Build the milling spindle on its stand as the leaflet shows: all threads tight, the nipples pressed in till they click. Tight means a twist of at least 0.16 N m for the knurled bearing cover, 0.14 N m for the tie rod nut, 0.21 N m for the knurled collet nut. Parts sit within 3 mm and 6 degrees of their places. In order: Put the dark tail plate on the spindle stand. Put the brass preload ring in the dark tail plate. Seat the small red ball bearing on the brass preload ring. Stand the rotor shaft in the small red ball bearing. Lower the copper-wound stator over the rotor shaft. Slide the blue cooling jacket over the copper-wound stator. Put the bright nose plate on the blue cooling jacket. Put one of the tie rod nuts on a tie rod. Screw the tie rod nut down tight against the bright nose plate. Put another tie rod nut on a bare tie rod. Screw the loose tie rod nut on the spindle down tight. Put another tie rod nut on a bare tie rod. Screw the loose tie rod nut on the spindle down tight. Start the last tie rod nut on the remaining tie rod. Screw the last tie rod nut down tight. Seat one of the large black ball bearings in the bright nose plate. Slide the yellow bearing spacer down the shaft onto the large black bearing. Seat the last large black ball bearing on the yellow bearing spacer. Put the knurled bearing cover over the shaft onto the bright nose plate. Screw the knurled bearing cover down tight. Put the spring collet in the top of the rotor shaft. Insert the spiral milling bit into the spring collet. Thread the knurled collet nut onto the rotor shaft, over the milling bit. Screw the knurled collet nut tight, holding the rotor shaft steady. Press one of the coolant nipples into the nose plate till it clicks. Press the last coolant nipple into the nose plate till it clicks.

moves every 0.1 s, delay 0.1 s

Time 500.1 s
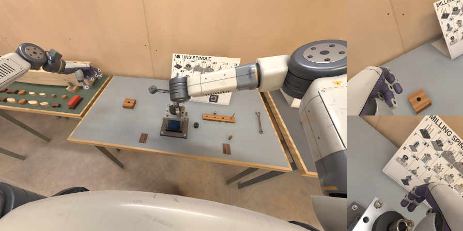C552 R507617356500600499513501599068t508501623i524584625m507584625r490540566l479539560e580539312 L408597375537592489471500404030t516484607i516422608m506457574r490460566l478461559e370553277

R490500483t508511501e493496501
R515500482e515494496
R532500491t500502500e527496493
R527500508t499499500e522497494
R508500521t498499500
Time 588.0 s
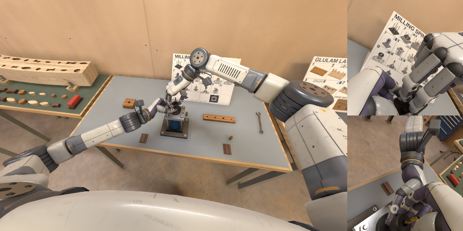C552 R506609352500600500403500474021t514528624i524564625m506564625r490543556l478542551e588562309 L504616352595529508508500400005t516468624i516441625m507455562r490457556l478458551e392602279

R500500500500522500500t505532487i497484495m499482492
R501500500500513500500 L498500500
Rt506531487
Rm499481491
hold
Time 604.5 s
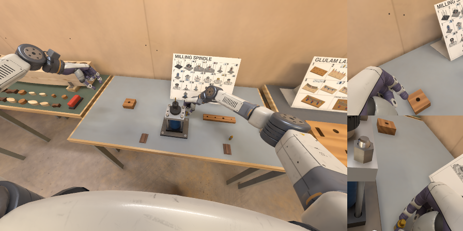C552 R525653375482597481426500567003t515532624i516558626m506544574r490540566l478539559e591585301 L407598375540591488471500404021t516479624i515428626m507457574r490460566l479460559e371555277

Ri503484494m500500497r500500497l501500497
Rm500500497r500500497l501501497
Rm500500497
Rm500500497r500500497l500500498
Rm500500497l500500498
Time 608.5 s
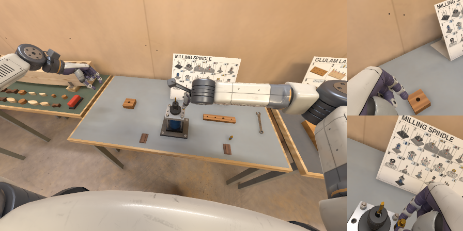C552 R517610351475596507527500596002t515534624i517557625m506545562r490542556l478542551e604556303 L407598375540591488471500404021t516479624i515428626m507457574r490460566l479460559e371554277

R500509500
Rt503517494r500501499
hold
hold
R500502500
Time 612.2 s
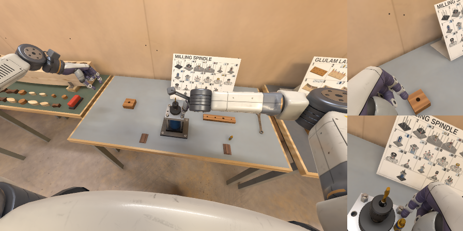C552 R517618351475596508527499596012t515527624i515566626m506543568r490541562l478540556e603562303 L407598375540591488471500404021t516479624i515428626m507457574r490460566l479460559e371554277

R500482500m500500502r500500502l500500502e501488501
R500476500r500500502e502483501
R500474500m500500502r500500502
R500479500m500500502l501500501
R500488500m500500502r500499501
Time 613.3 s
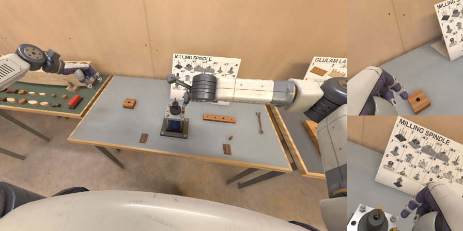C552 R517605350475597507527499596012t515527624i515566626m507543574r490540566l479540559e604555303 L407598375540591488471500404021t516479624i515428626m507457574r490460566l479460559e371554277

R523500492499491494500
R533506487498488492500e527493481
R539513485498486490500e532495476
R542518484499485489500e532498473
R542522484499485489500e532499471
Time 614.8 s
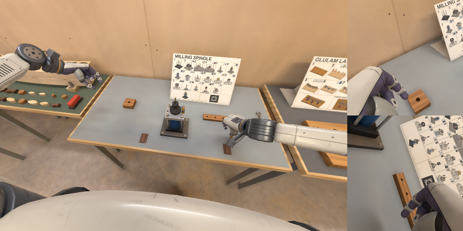C552 R575637331525596513454500589013t515527624i515567626m507543574r490540566l479540559e639556264 L407597375540591488471500404021t516479624i515428626m507457574r490460566l479460559e371554277

R514518497502493496500
R506509499501496498500
hold
hold
hold
R502504501
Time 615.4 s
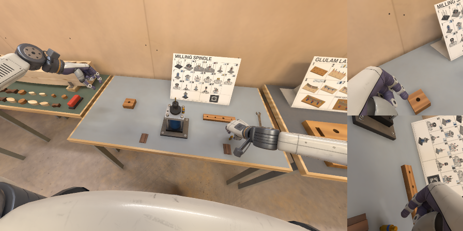C552 R580644330528594518445500584013t515527624i515567626m507543574r490540566l479540559e641559258 L407597375540591488471500404021t516479624i515428626m507457574r490460566l479460559e371553277

R503508502
R504514503
R505517504
R505516503
R504513502e498503504
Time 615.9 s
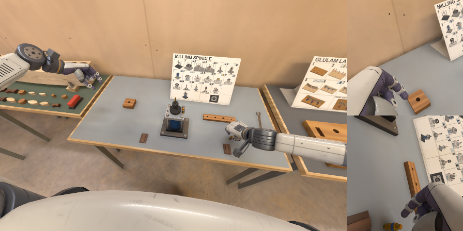C552 R582649331528594518446500584013t515527624i515567626m507543574r490540566l479540559e640561259 L407597375540591488471500404021t516479624i515428626m507457574r490460566l479460559e371553277

R503508502
R502505501
hold
hold
hold
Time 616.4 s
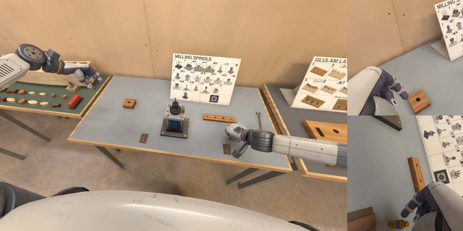C552 R583653332528594518446500584013t515527624i515567626m507543574r490540566l479540559e639562261 L407598375540591488471500404021t516479624i515428626m507457574r490460566l479460559e371554277

Rt500505500i500494500
hold
Rt499505500i500493500
Rt500504500i501493500
Rt500504500i501493500
Rt500501500i500497499
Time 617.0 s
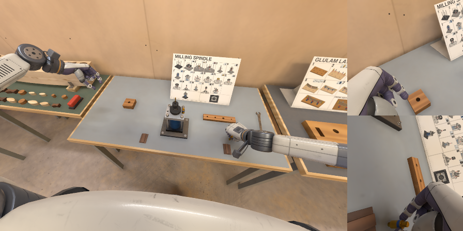C552 R583653332528594518446500584004t515532625i516559626m507543574r490540566l479540559e639562261 L407598375540591488471500404021t516479624i515428626m507457574r490460566l479460559e371554277

Rt500507498i501492497r500500499
R500501500t501514495i502486494m500500497r500500497l500500497
Rt502518493i503483493
Rm500500497r500500497
Rt503518494i503483493m500500497r500500497l501501498
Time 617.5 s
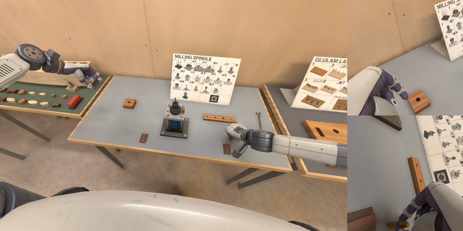C552 R583653332528594518446500584001t515533624i516556625m507543571r490540563l479540557e639562261 L407598375540591488471500404021t516479624i515428626m507457574r490460566l479460559e371554277

Rm500500497l501501498
Rm500500497r500500497l501501498
Rm500500497l500500498
Rm500500497r500501497l500500498
hold
Rm500500497r500501498l500501498
hold
R500498500
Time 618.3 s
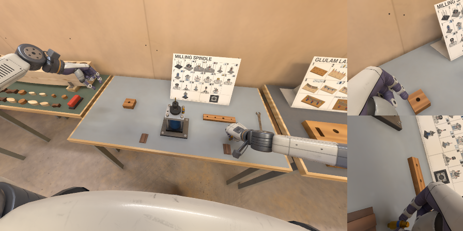C552 R583653332528594518446500584001t515533624i516556625m507544565r490541558l479541552e639562261 L407598375540591488471500404021t516479624i515428626m507457574r490460566l479460559e371554277

R500495500m500501499r500501499
R500488500
R500480500
R500476500r499501499
R500478500
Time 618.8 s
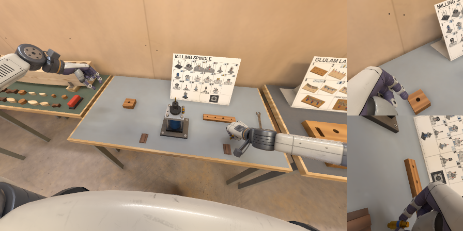C552 R583648332528594518446500584002t515533624i516556625m507545563r490542556l478542551e640560259 L407598375540591488471500404021t516479624i515428626m507457574r490460566l479460559e371554277

R500485500
R500493500
hold
hold
R498492501501501500500
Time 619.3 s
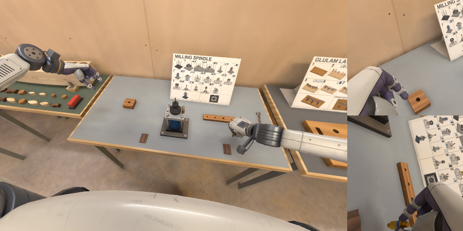C552 R583642332528594518446500584002t515533624i516556625m507545563r490542556l478542551e641557257 L407598375540591488471500404021t516479624i515428626m507457574r490460566l479460559e371554277

R495482502501502500500
R489470503500504500500e499487506
R483463504500505500500
R476458507500506500500
R471458508500506500500
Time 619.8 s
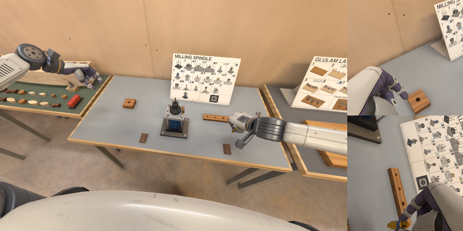C552 R579630333529594518450499586002t515533624i516556625m507545563r490542556l478542551e640553259 L407597375540591488471500404021t516479624i515428626m507457574r490460566l479460559e371554277

R467457509500506500500
R466460509500507500500e482480535
R463462510500507500500e477478539
R462463511500506500500e472477539
R460465511500506500500
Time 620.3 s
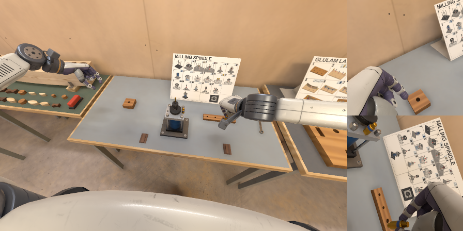C552 R562609337531594514460499592002t515533624i516556625m507545563r490542556l478542551e632544275 L407597375540591488471500404021t516479624i515428626m507457574r490460566l479460559e371553277

R460467511500506500500t504518494i503484494r500501500
R458468511500507500500
R457470512500507500500
R455473512501506500500e455481531
R453475513501506500500e452481528
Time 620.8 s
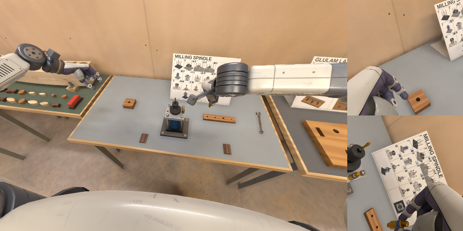C552 R541592343532594511472499596002t515534624i517557626m507545563r490543556l478542551e613534294 L407597375540591488471500404021t516479624i515428626m507457574r490460566l479460559e371553277

R452479513501506500500e448486526
R451484513500506500500e447490523
R450492513500506500500e445494520
R451502513501506500500e444501518
R455515512501507500500e449509515
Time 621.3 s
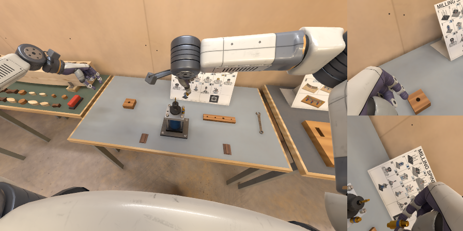C552 R516582349533594508482498598002t516534624i517557626m507545563r490543556l478542551e586527307 L407598375540591488471500404021t516479624i515428626m507457574r490460566l479460559e371554277

R462526511501506501500e455515512
R471538508501506501500e464521509
R480544506501506500500e471534509
R488545504501505500500e484544507
R494541502501504500500e491548505
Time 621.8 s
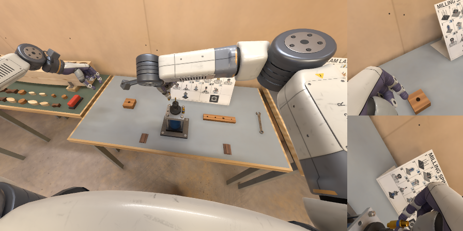C552 R497597354534594504494497600002t516534624i517557626m507545563r490543556l478542551e564537313 L407598375540591488471500404021t516479624i515428626m507457574r490460566l479460559e371554277

R498533500e497542502 Le500500499
R500523500e499531500
R500515500e502524499
R500507501e501515499
R500504500
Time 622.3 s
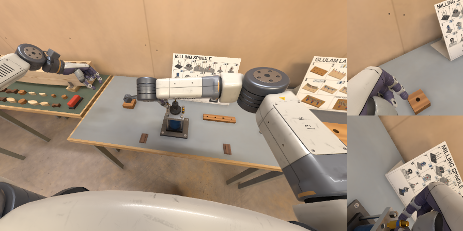C552 R495612354534594504498497600002t516534624i517557626m507545563r490543556l478542551e562556314 L407597375540591488471500404021t516479624i515428626m507457574r490460566l479460559e371554277

hold
hold
R500502498501500500500
R500504498e501510499
R501506498501500500500t504517494i502482493e502516498
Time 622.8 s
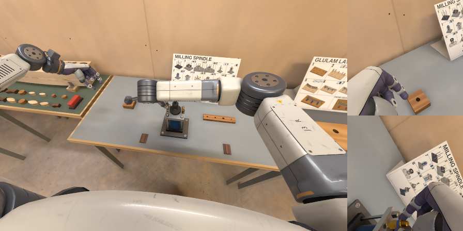C552 R495614354534594505498496600002t516534624i517557626m507545563r490543556l478542551e562559314 L407598375540591488471500404021t516479624i515428626m507457574r490460566l479460559e371554277

R501507499e502515498
R500508499e500508499
R500508500
R500508500
R500507500
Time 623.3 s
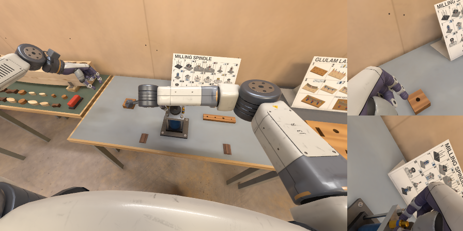C552 R496617354534594505498495600002t517534624i516557626m507545563r490543556l478542551e562564313 L407597375540591488471500404021t516479624i515428626m507457574r490460566l479460559e371554277

hold
R500506500500500500500
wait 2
R500504500
R500501500
R500499500
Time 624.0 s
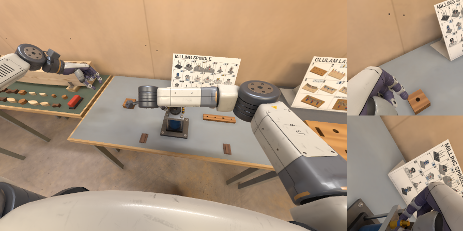C552 R495618354534594506498494600001t516534624i516557626m507545563r490543556l478542551e562564314 L407597375540591488471500404021t516479624i515428626m507457574r490460566l479460559e371554277

R500498500t502516495
R500498500
R500498500
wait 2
R500499500t501508498i502491497
R500500500t500501500i500501500
Rt500498500i500502500
Rt500496500i499504500
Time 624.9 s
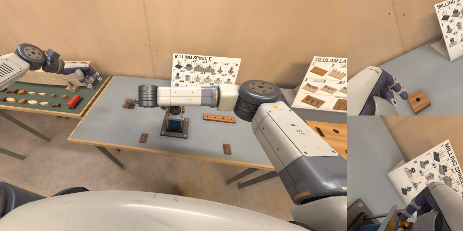C552 R496617354534594506498495600003t517533624i516558626m507545563r490543556l478542551e562564313 L407597375540591488471500404021t516479624i515428626m507457574r490460566l479460559e371553277

Rt500493499i499509499m500500502r500499502l500499501
Rt499494500i499508499m500497504r500500504l500499504
Rt499499500i500504500m500499507r500499504l500499503
R500500499m500500504l501499505
R500497499i500499500m500500503r500497504
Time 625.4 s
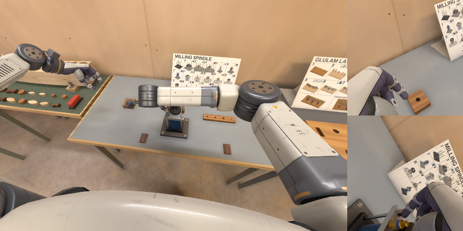C552 R496617354534594506498495600013t516526624i515567625m507543567r490542560l478540554e562564313 L407597375540591488471500404021t516479624i515428626m507457574r490460566l479460559e371554277

R500491500m499500502r500498504l501499504
R500482501
R500475500m500500502r500500502
R500474500m500500502r500500502l500500501
R500478500m500500502
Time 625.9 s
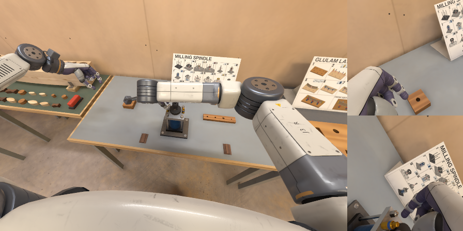C552 R496611354534594506498495600011t516528624i515566625m506543571r490540565l479539559e563561314 L407597375540591488471500404021t516479624i515428626m507457574r490460566l479460559e371554277

R500488500m500500502
Rm500501502
hold
hold
R502493499t500487500i500512500e500492501
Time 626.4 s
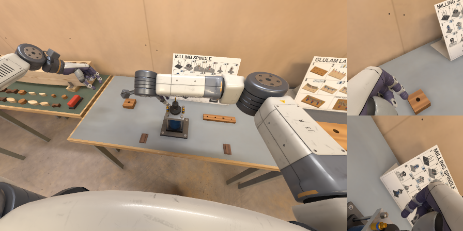C552 R496605354534594506498495600012t516528624i515566625m506543574r490540566l479539560e563558314 L407597375540591488471500404021t516479624i515428626m507457574r490460566l479460559e371554277

R504484499t500486500i500513500
R511474499
R519468498e518475499 Le501500500
R529468496e529470497
R537473495e534467494
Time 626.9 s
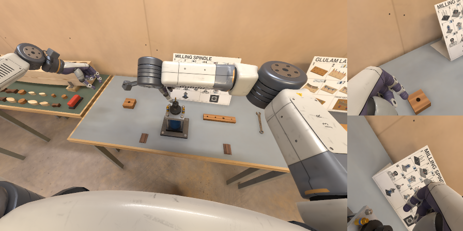C552 R502594353534594506498494600032t515514624i515579625m506544574r490540566l479539560e568552314 L407598375541591488471500404021t516479624i515428626m507457574r490460566l479460559e371555277

R543481494e542472490
R547485494e545481487
R549491493e548491484
R550493494 Le499495500
R547494494
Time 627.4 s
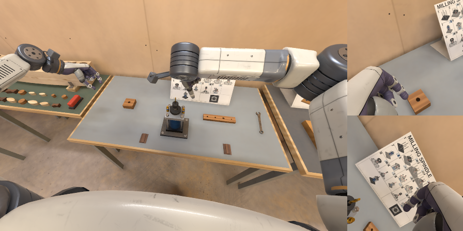C552 R525585350534594506498494600032t516514624i515579625m506544574r490540566l479539560e589540309 L407598375540591488471500404021t516479624i515428626m507457574r490460566l479460559e371555277

R543494494
R533495496
R522496498
R510498499
hold
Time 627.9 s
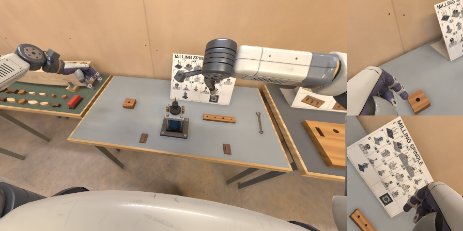C552 R543582348534594506498494600032t516514624i515579625m506544574r490540566l479539560e607539300 L407597375540591488471500404021t516479624i515428626m507457574r490460566l479460559e371553277

R500500500
hold
hold
hold
hold
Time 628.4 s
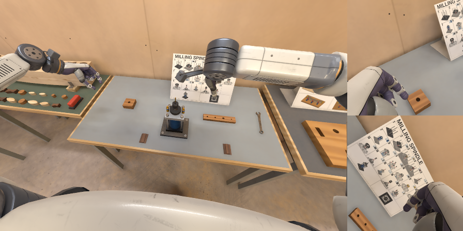C552 R543582348534594506498495600032t516514624i515579625m506544574r490540566l479539560e608539299 L407598375540591488471500404021t516479624i515428626m507457574r490460566l479460559e371553277

hold
hold
hold
hold
hold
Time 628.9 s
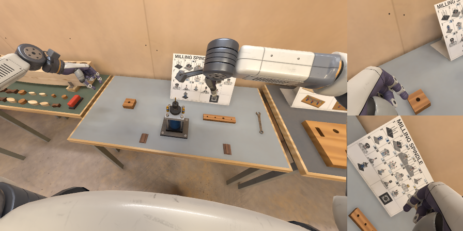C552 R543582348534594506498495600032t516514624i515579625m506544574r490540566l479539560e608539299 L407598375540591488471500404021t516479624i515428626m507457574r490460566l479460559e371553277

done
